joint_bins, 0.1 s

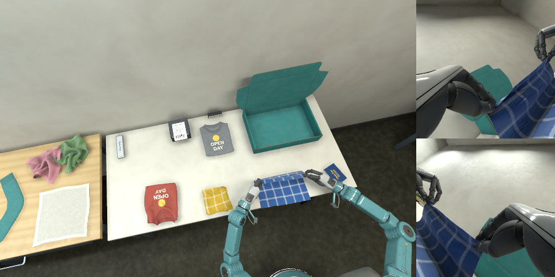R joints 79 48 -54 103 61 -9 9, 704 -105 98, 60 59 -54, 39 38 84, 0, tips 14 39 125, 22 49 125, 4 47 126. L joints 57 28 -13 102 73 -38 -26, 710 147 97, 62 -57 -54, -40 36 -84, 0, tips 12 -39 125, 21 -46 124, 4 -50 125. Torso joints 72. Base. Camera 431 408 1344, 43 -3 -90, -18 -98 -5

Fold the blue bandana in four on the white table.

115 127 138 135 119 127 131 1 128 128 128 128 128 128 128 128 128 120 129 130 134 131 132 124 0 128 128 128 128 128 128 128 128 128 128 128 128 128
